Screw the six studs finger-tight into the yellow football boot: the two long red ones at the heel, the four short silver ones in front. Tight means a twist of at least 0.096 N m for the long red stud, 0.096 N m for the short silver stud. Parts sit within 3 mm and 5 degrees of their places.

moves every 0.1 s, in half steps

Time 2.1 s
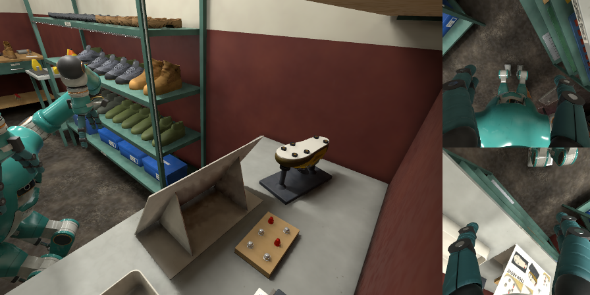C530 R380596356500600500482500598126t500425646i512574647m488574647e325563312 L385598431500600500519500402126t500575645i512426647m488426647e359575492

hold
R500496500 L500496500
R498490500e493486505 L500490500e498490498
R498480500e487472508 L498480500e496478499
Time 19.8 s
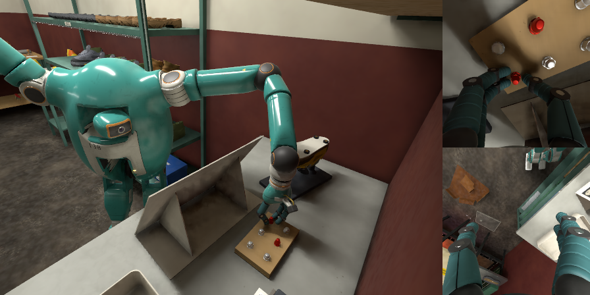C530 R333534359500600500600500508126t500425646i512574647m488574647e303496424 L547641376500600500406500467018t500518645i512483647m488483647e541544439

Lt500495500i500505500m500505500
Lt500495500i500505500m500506500
Lt500499500i500505500m500503500
Lt500501500i500505500m500501500
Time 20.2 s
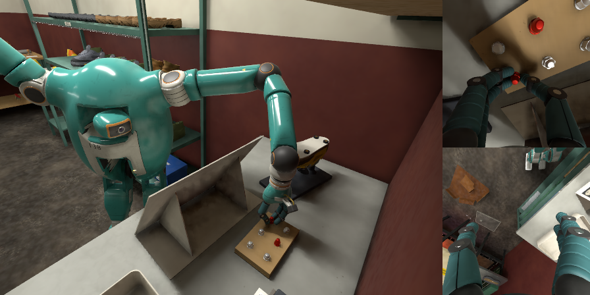C530 R333534359500600500600500508126t500425646i512574647m488574647e303496424 L547641376500600500406500467010t500515646i512488647m488487648e541543439

Li500505500m500501499
Li500506500
Lt500497499i500501499m500503499
Lt500494498i500502498m500505498
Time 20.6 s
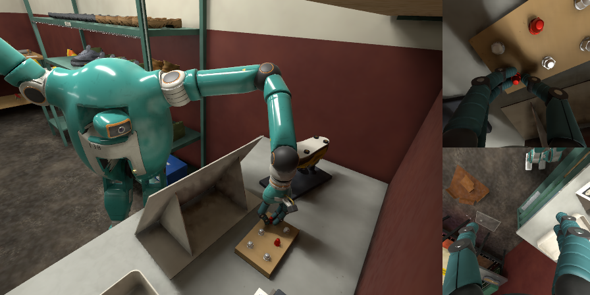C530 R333534359500600500600500508126t500425646i512574647m488574647e303496424 L547641376500600500406500467009t500516646i512493647m488487647e541544439

Lt500492497i500502498m500507498
Lm500506498
L501500502
Lm500507498
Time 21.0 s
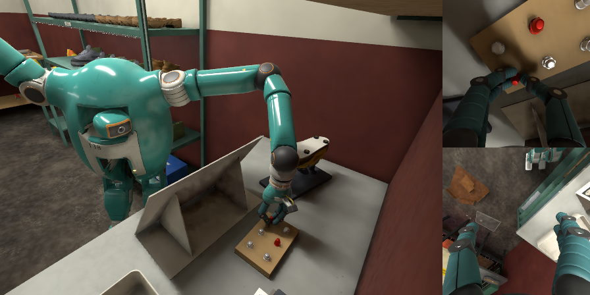C530 R333534359500600500600500508126t500425646i512574647m488574647e303496424 L547641376500600500406500467006t500514645i512494646m488487647e541544439

hold
hold
L500496500m500508497
L501490502
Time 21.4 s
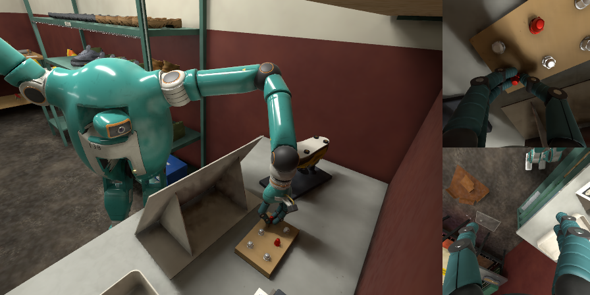C530 R333534359500600500600500508126t500425646i512574647m488574647e303496424 L547640376500600500406500467006t500514645i512494646m488487647e541543439

L501480502t500494498
L501470502500492500500
L502456499500464500500t500493498
L503444497500434500500m500509497
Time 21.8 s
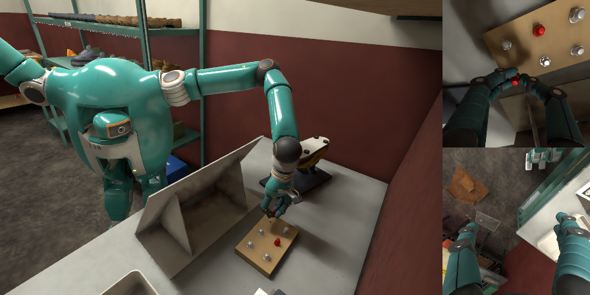C530 R333534359500600500600500508126t500425646i512574647m488574647e303496424 L548632376500600500414500450006t500513645i512494645m488487647e541541442

L500434497500422500500i500502499
L500426500500420500500t500493497m500509496
L501424502500420500500m500510496
L504424505500420500500
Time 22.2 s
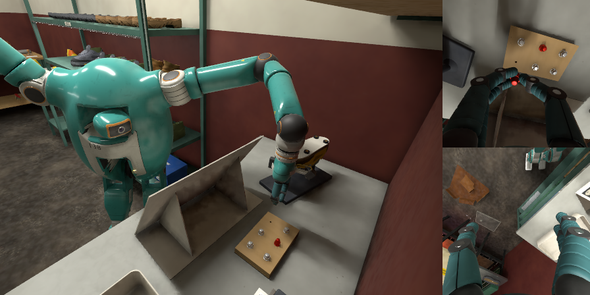C530 R333534359500600500600500508126t500425646i512574647m488574647e303496424 L548616376500600500459500409005t500513645i512494645m488487647e540537447

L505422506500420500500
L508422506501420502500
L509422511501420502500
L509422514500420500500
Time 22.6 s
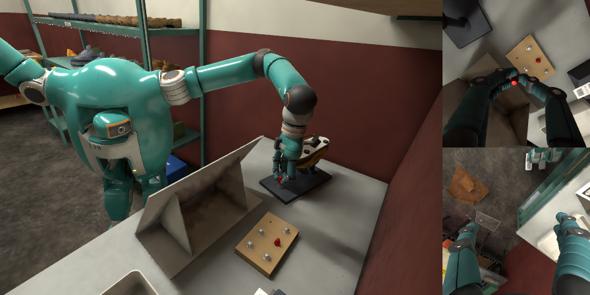C530 R333534359500600500600500508126t500425646i512574647m488574647e303496424 L550598378500600500519500402005t500513645i512495645m488487647e540535452

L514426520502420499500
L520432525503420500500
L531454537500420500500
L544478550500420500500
